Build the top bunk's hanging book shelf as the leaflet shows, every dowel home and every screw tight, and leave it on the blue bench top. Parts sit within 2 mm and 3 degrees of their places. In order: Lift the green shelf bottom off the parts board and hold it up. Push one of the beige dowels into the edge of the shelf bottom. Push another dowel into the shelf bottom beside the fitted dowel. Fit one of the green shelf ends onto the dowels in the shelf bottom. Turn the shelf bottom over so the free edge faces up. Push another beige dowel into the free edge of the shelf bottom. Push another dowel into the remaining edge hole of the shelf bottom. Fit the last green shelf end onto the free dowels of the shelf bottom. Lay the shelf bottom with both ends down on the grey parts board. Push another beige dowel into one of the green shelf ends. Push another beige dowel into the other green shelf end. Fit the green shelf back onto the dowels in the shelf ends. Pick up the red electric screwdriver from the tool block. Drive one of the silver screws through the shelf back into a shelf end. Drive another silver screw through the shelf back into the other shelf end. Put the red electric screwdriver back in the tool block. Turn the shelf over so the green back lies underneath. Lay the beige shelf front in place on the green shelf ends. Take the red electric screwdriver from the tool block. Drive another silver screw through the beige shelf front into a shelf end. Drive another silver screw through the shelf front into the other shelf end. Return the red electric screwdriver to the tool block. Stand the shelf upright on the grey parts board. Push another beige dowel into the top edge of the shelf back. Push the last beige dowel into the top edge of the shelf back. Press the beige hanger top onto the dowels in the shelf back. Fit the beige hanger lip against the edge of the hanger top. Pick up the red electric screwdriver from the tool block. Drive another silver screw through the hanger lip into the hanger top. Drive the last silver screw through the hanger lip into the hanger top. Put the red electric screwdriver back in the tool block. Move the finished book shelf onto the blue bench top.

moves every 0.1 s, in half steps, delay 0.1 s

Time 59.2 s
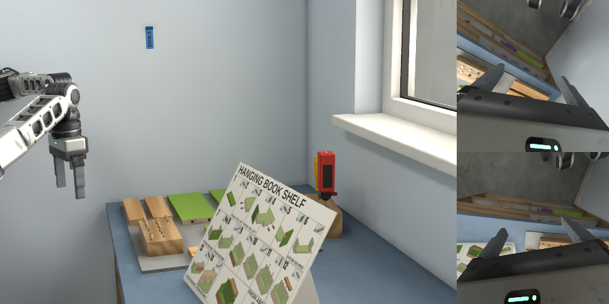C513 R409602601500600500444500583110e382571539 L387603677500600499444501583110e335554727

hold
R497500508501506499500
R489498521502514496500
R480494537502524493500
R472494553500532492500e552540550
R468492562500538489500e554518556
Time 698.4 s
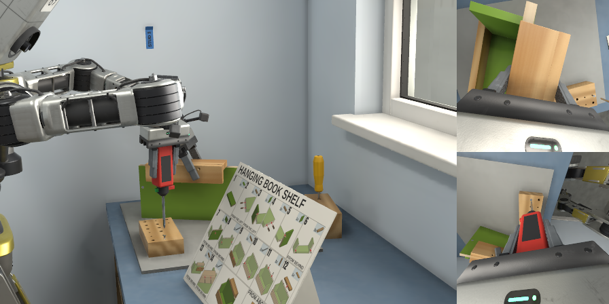C513 R458601632489598514417499444042e466545552 L477617691542590492483500401076e392547724

R500498500
hold
hold
hold
hold
hold
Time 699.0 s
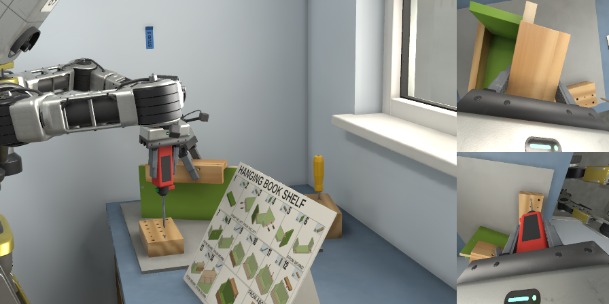C513 R458601632489598514417499444042e466545552 L477617691542590492483500402076e392547724

hold
hold
hold
hold
hold
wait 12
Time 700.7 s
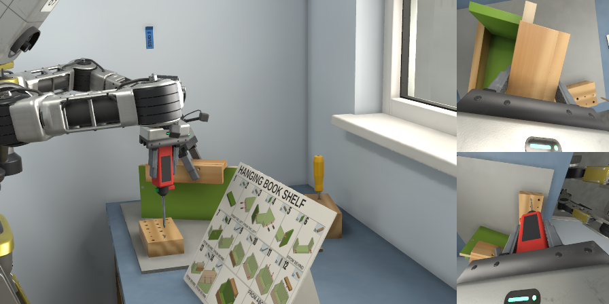C513 R458601632489598514417499444042e466545552 L477617691542590492482500402076e391548725

hold
hold
hold
hold
hold
hold
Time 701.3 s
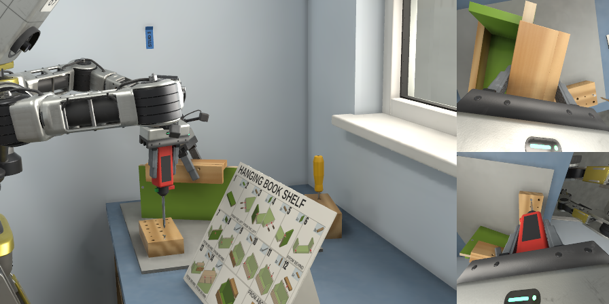C513 R458601632489598514417499444042e466545552 L477617691542590492482500402076e391548725

hold
hold
hold
hold
hold
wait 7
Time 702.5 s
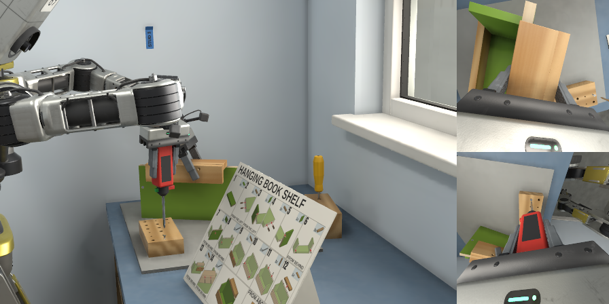C513 R458601632489598514417499444042e466545552 L477617691542591492482500402076e391548725

hold
hold
hold
hold
hold
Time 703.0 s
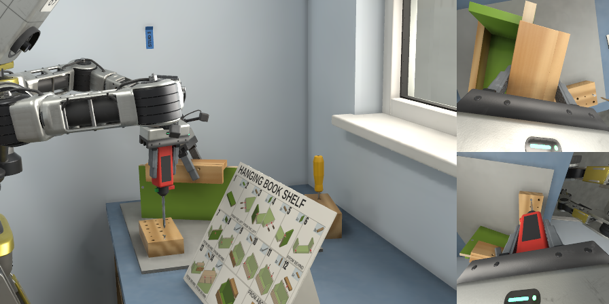C513 R458601632489598514417499444042e466545552 L477617691542591492482500402076e391548725

hold
hold
hold
hold
hold
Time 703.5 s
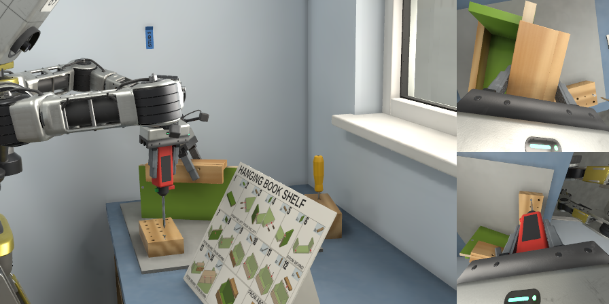C513 R458601632489598514417499444042e466545552 L477617691542591492482500402076e391548725

hold
hold
hold
hold
hold
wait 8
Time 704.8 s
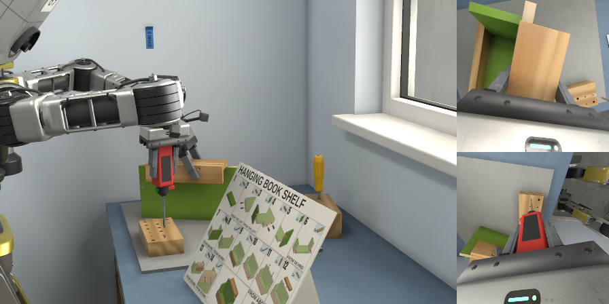C513 R458601632489598514417499444042e466545552 L477617691542591492482500402076e391548725

hold
hold
hold
hold
hold
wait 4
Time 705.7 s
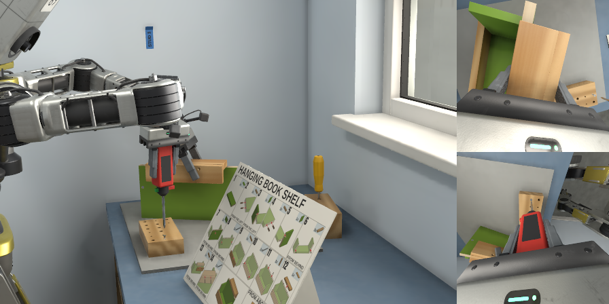C513 R458601632489598514417499444042e466545552 L477617691542591492482500402076e391548725

hold
hold
hold
hold
hold
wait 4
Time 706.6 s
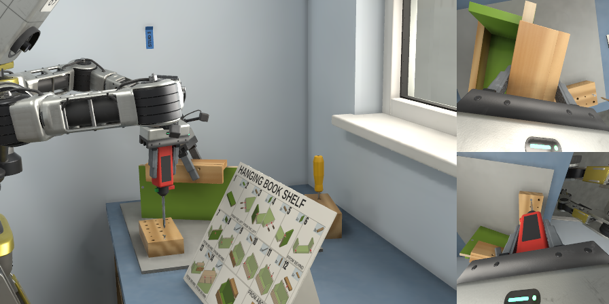C513 R458601632489598514417499444042e466545552 L477617691542591492482500402076e391548725

hold
hold
hold
hold
hold
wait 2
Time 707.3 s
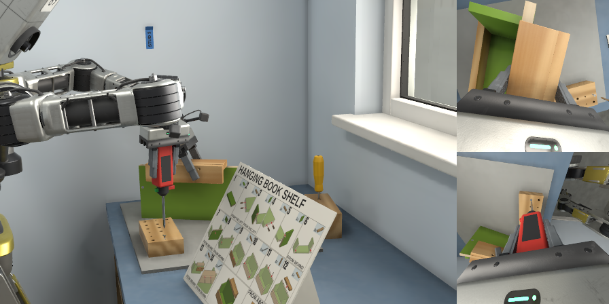C513 R458601632489598514417499444042e466545552 L477617691542591492482500402076e391548725

hold
hold
hold
hold
hold
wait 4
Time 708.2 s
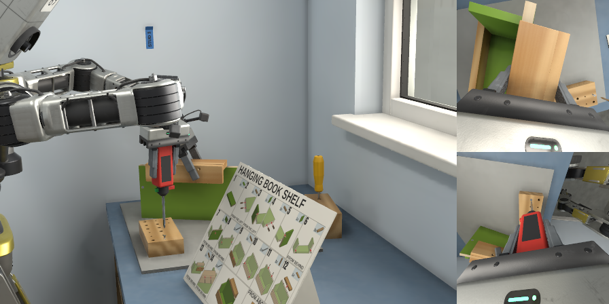C513 R458601632489598514417499444042e466545552 L477617691542591492482500402076e391548725

R499506501
R497514503499500499500
R497518503
R497516503
R499510501500502500500
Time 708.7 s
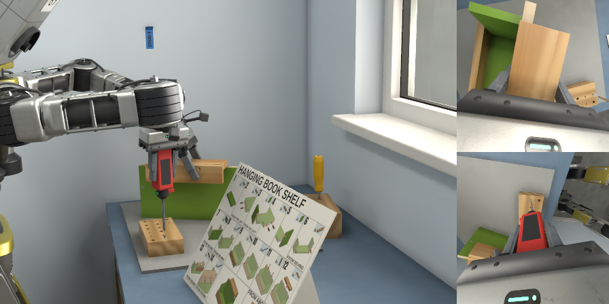C513 R458604632490599514417500444042e467546553 L477617691542591492482500402076e391548725

hold
hold
hold
hold
hold
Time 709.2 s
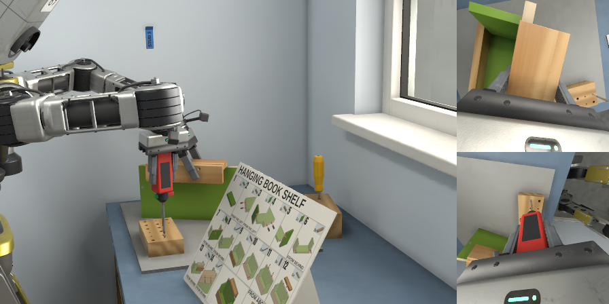C513 R457605632490599514417500445042e467546553 L477617691542591492482500402076e391548725

hold
hold
hold
hold
hold
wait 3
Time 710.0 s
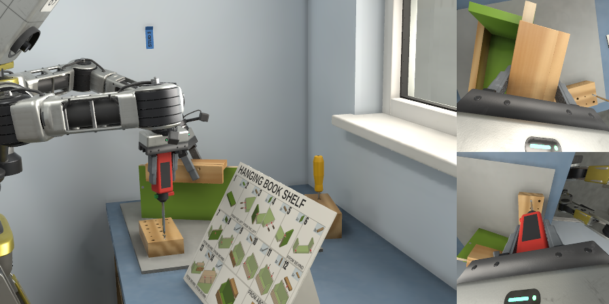C513 R458605632490599514417500445042e467546553 L477617691542591492482500402076e391548725

hold
hold
hold
hold
hold
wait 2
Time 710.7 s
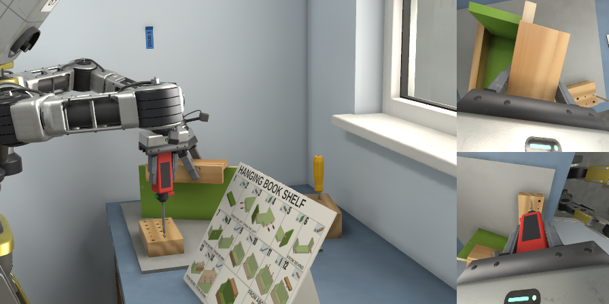C513 R458605632490599514417500445042e467546553 L477617691542591492482500402076e391548725

hold
hold
hold
hold
hold
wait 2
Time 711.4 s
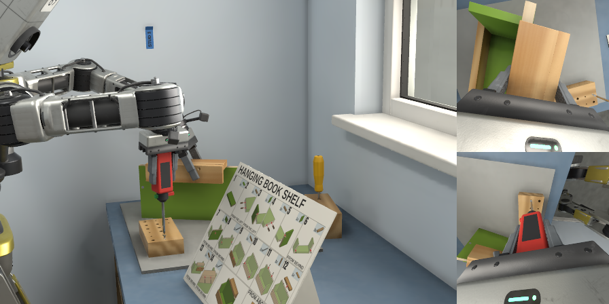C513 R458605632490599514417500445042e467546553 L477617691542591492482500402076e391548725

hold
hold
hold
hold
hold
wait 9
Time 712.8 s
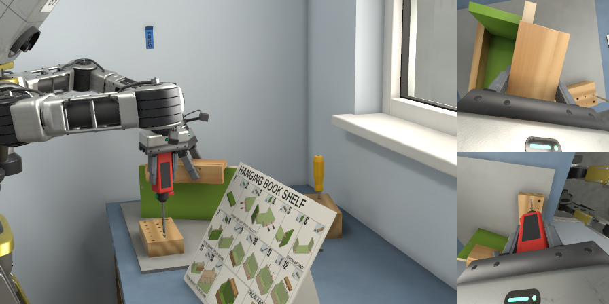C513 R458605632490599514417500445042e467546553 L477617691542591492482500402076e391548725

hold
hold
hold
hold
hold
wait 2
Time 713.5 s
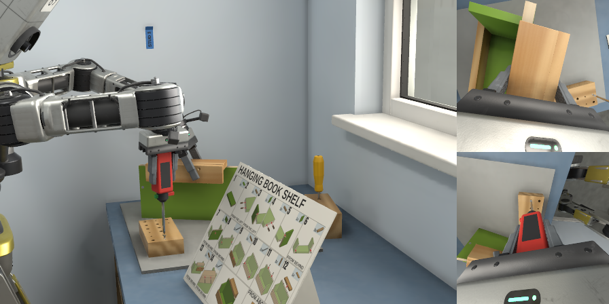C513 R458605632490599514417500445042e467546553 L477617691542591492482500402076e391548725

hold
hold
hold
hold
hold
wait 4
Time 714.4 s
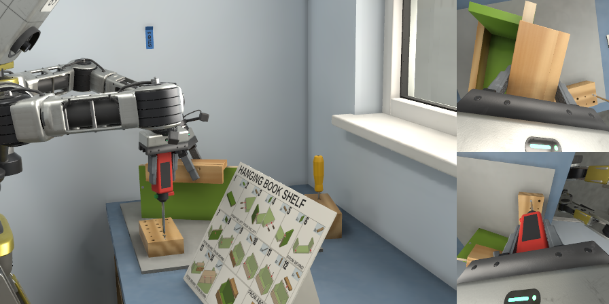C513 R458605632490599514417500445042e467546553 L477617692542591492482500402076e391548725

hold
hold
hold
hold
hold
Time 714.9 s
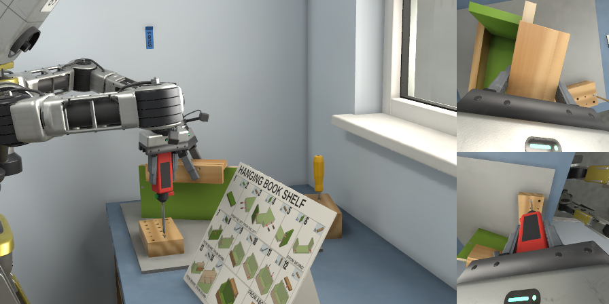C513 R458605632490599514417500445042e467546553 L477617692542591492482500402076e391548725

hold
hold
hold
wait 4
R500500503
R501504504
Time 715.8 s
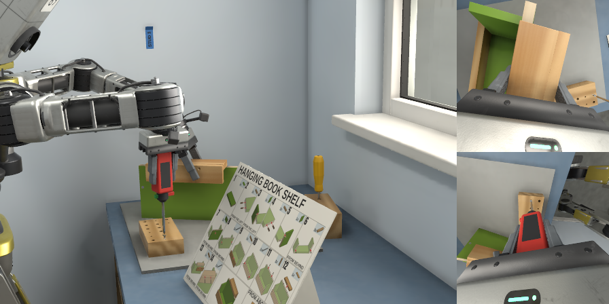C513 R458605632490599514417500445042e467546553 L477617692542591492482500402076e391548725

R500508503
R499510501
R499514499
R500518500
R500520500
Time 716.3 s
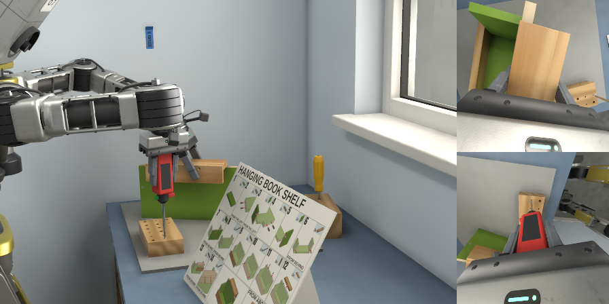C513 R458606633490599514417500445042e467547553 L477617692542590492482500402076e392548724

hold
hold
hold
hold
hold
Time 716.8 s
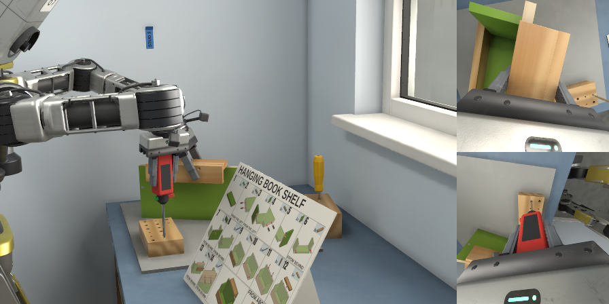C513 R458606633490599514417499444042e467547554 L477617692542590492482500402076e392548724

hold
hold
hold
hold
hold
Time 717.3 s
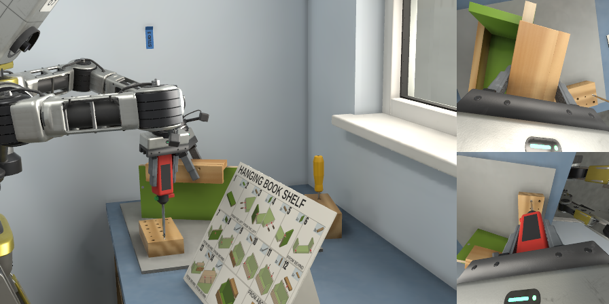C513 R458606633490599514417499444042e467547554 L477617692542590492482500402076e392548724

hold
hold
hold
hold
hold
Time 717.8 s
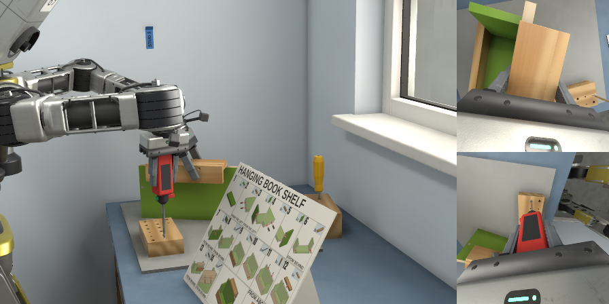C513 R458606633490599514417499444042e467547553 L477617692542590492482500402076e392548724

hold
hold
hold
hold
hold
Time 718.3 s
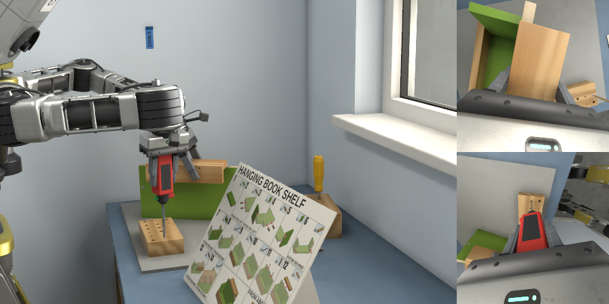C513 R458606633490599514417499444042e467547553 L477617692542590492482500402076e392548724

hold
hold
hold
hold
hold
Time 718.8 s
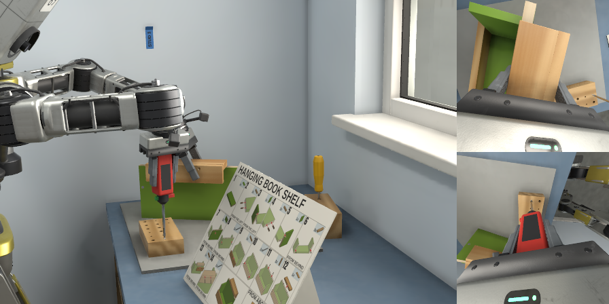C513 R458606633490599514417499444042e467547553 L477617692542590492482500402076e392548724

hold
hold
L500500500
hold
hold
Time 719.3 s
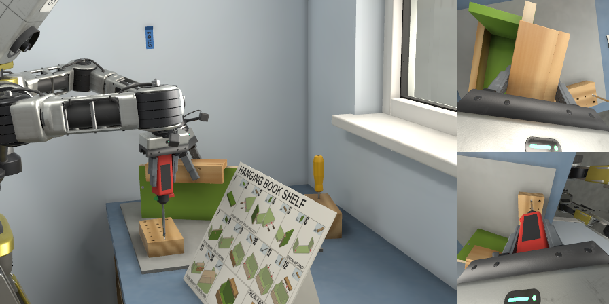C513 R458606633490599514417499444042e467547553 L477617692542590492482500402076e392548724

hold
hold
hold
hold
hold
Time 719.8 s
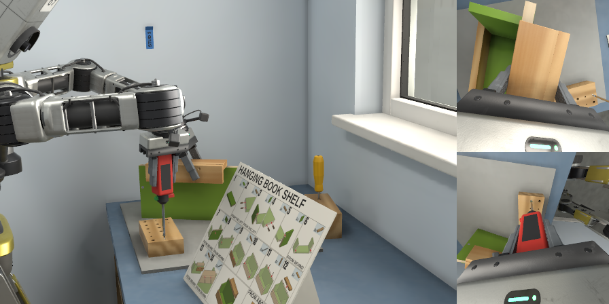C513 R458606633490599514417499444042e467547553 L477617692542590492482500402076e392548724

hold
hold
hold
hold
hold
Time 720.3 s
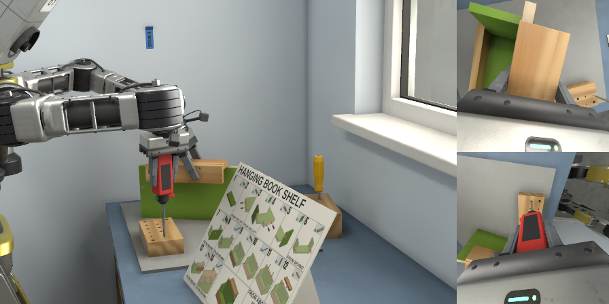C513 R458606633490599514417499444042e467547553 L477617692542590492482500402076e392548724

hold
hold
hold
hold
hold
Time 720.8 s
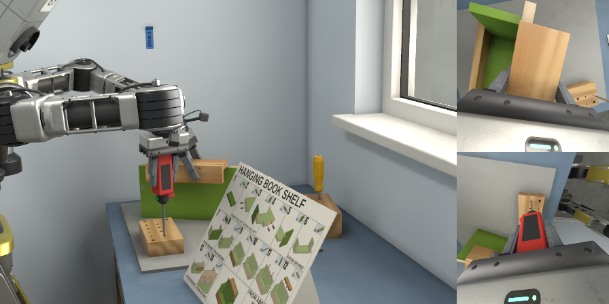C513 R458606633490599514417499444042e467547553 L477617692542590492482500402076e392548724

hold
hold
hold
hold
hold
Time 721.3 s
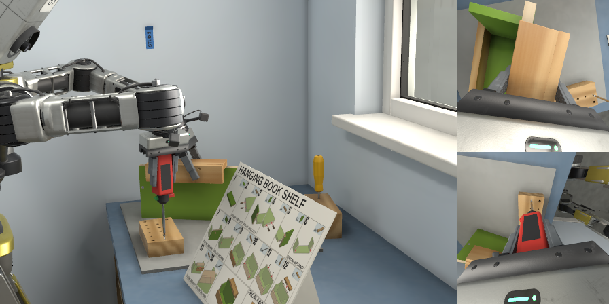C513 R458606633490599513417499444042e467547554 L477617692542590492482500402076e392548724

hold
hold
hold
hold
hold
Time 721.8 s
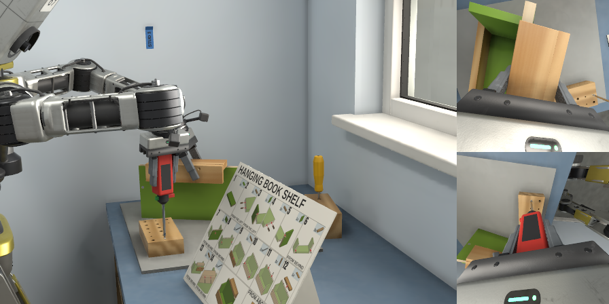C513 R458606633490599514417500445042e467547553 L477617692542590492482500402076e392548724

hold
hold
hold
hold
hold
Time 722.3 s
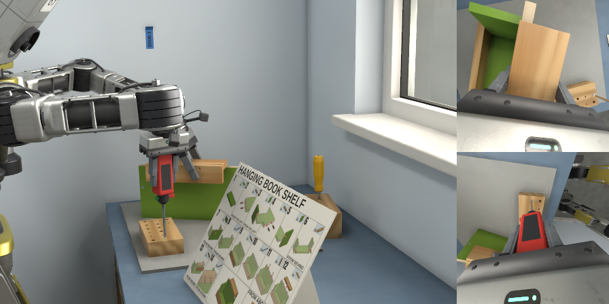C513 R458606633490599514417500445042e467547553 L477617692542590492482500402076e392548724

hold
hold
hold
hold
hold
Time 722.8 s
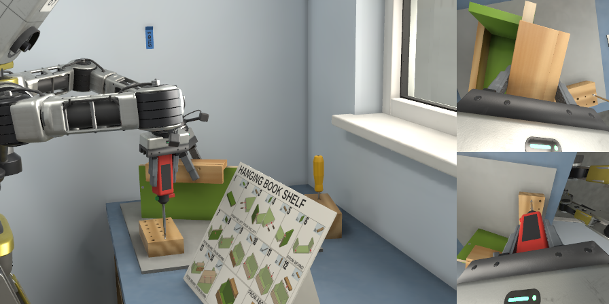C513 R458606633490599514417500444042e467547553 L477617692542590492482500402076e392548724

hold
hold
hold
hold
hold
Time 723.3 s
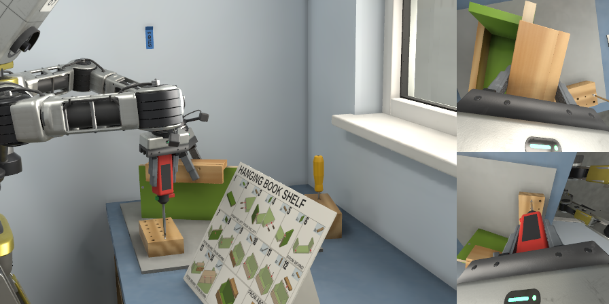C513 R458606633490599514417500444042e467547553 L477617692542590492482500402076e392548724

R499504499
R499490499
R499476499e499486499
R500464500e499480499
R500456500e497476500
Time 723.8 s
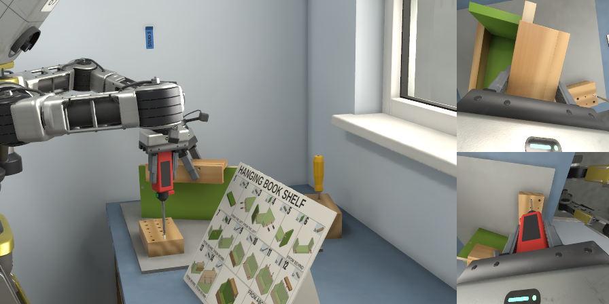C513 R458602633490599514417500445042e467545553 L477617692542590492482500402076e392547725

R501452499500498500500e496474496
R503456497503494497500
R506468495510488493500
R513484491516478488500
R519492488523468484500
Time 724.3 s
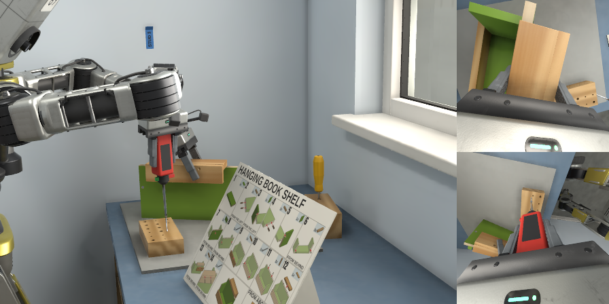C513 R459593631494598520423508437042e465542549 L477617692542590492482500402076e391547725

R520496487531460480500
R522496483535454476500
R523496481535452473500
R522496483534452472500
R520500487534452469500
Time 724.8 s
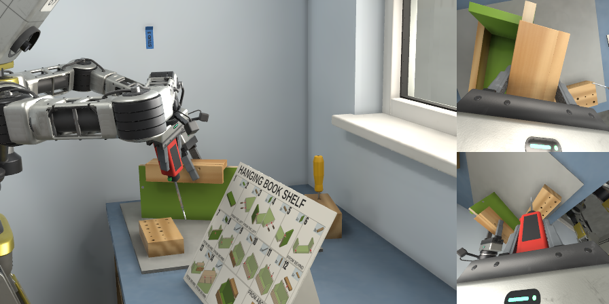C513 R465592627501588548459544420042e459549529 L477617692542590492482500402076e391547725

R517506489533456465500
R513514493530460456500e463518447
R510520499529466452500
R506524503528470447500
R504526504528472447500
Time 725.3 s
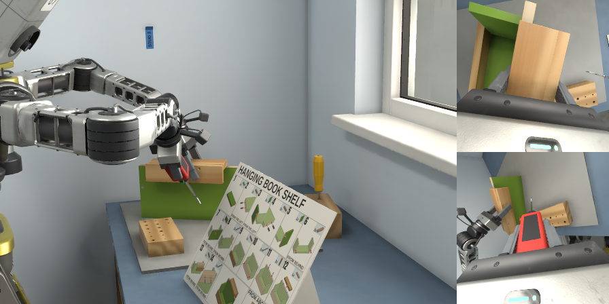C513 R469597626513569572512571430042e449555516 L477617692542590492482500402076e392547725

R503526506526472446500
R501526507526472446500
R500524506526474446500
R498524504528474447500
R496524504526472449500
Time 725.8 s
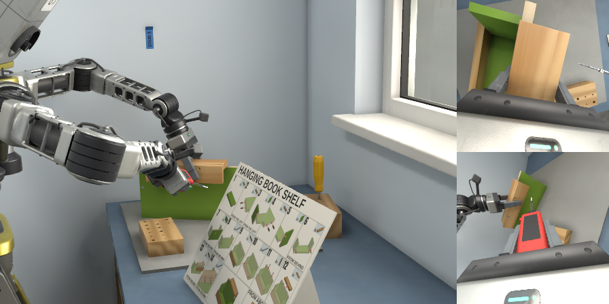C513 R469604628520539590563565458042e444562511 L477617692542590492482500402076e391547725

R496524504525474450500
R497518503520478457500
R497514503516484467500
R499508514512490478500
R503504524507494490500
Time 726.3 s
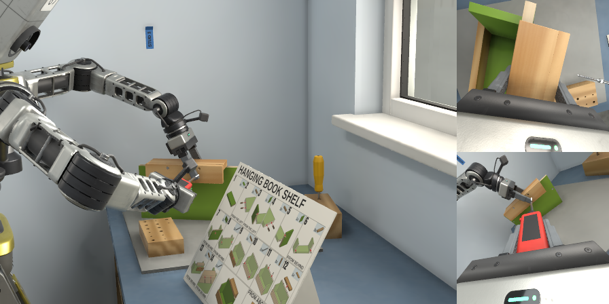C513 R468609629513518598588543481042e442573512 L477617692542590492482500402076e391547725

R503500519503498497500
R501498507
hold
hold
hold
hold
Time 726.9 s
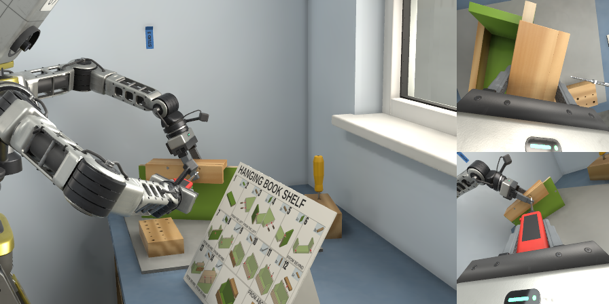C513 R469609632512516598589542482042e443575514 L477617692542590492482500402076e391547725

hold
hold
hold
hold
hold
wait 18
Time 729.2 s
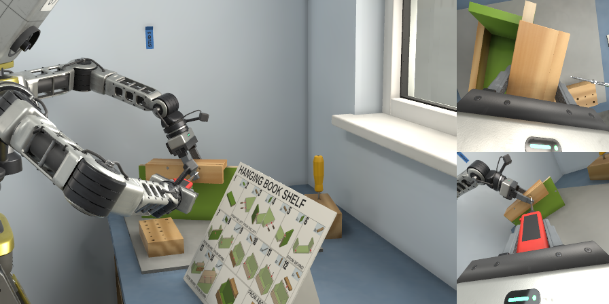C513 R469609632512516598589542482042e443575514 L477617692542590492482500402076e392547724

hold
hold
hold
hold
hold
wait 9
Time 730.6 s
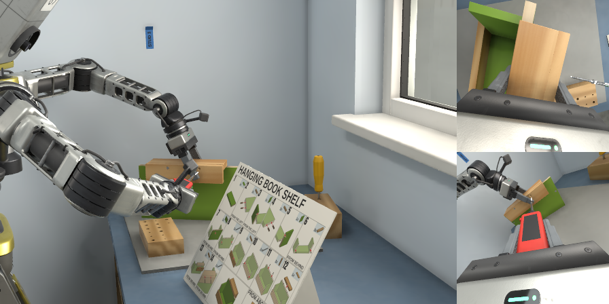C513 R469609632512516598589542482042e443575514 L477617692542590492482500402076e392547725

hold
hold
hold
hold
hold
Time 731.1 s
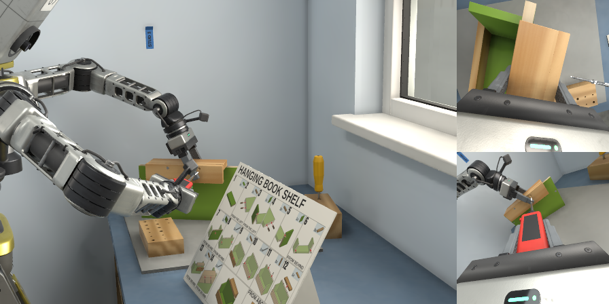C513 R469609632512516598589542482042e443575514 L477617692542590492482500402076e392547724

hold
hold
hold
hold
hold
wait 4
